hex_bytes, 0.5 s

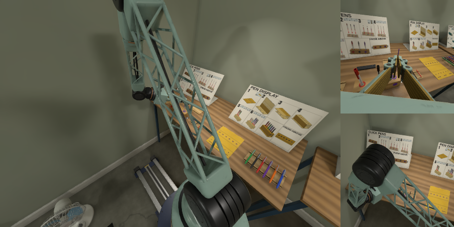R 101 508 721, 88 38 27, 29 0 -96, 2. Camera 684, 0 67 74, 100 0 0

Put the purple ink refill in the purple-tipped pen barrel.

7FD7FA803800800800E74
